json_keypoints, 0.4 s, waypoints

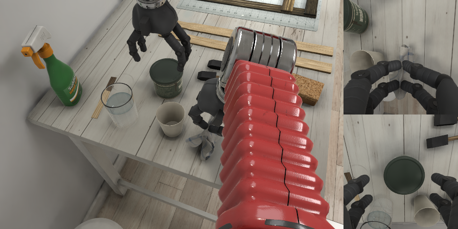R 728 -217 123, 0 0 -100, -100 0 0, 97, tips 18 -57 147, 18 56 147, -18 57 147, -18 -57 147. L 560 -94 103, 24 -19 -95, -97 4 -25, 0, tips 18 8 144, 18 -6 143, -18 -8 144, -18 7 143. Camera 495 198 561, 27 -50 -82, -93 -37 -8
{"right": {"points": [727.8, -216.4, 243.1, 786.0, -216.7, 123.0, 669.0, -216.8, 123.2], "thumb": [18.4, -56.8, 147.1], "index": [18.4, 56.2, 147.0], "middle": [-18.4, 57.0, 147.0], "ring": [-18.4, -56.9, 147.0]}, "left": {"points": [531.0, -70.9, 217.7, 550.2, -93.2, 100.9, 569.5, -94.0, 105.9], "thumb": [18.2, 7.8, 143.7], "index": [18.4, -6.1, 143.1], "middle": [-18.4, -8.4, 144.2], "ring": [-18.4, 6.9, 143.2]}}

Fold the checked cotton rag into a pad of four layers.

{"right": {"points": [727.9, -216.0, 243.1, 786.3, -216.3, 123.0, 668.9, -216.4, 123.3], "thumb": [18.4, -57.0, 147.1], "index": [18.4, 56.6, 147.0], "middle": [-18.4, 57.4, 147.0], "ring": [-18.4, -57.3, 146.9]}, "left": {"points": [521.1, -71.8, 205.1, 535.0, -91.7, 87.2, 554.2, -95.0, 91.7], "thumb": [18.3, -18.2, 126.9], "index": [18.4, 30.2, 115.6], "middle": [-18.4, 30.3, 115.3], "ring": [-18.4, -30.2, 115.9]}}
